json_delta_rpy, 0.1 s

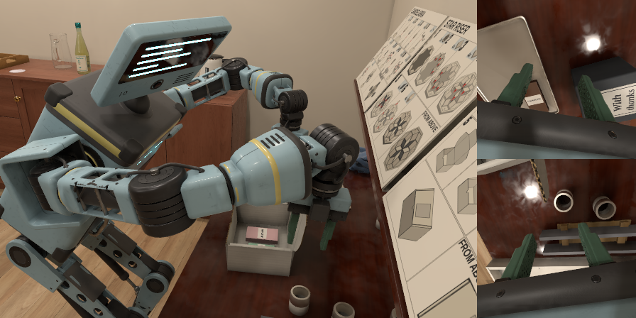R 626 -230 195, -10 -1 -99, 99 11 -10, 56. L 537 271 123, 0 0 -100, -94 35 0, 61. Base. Camera 609 -874 669, -18 88 -43, 98 22 4

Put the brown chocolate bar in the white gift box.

{"left": {"position": {"x": 8.8, "y": 14.8, "z": -1.6}, "rotation": {"roll": -0.1, "pitch": 0.1, "yaw": 3.9}}}
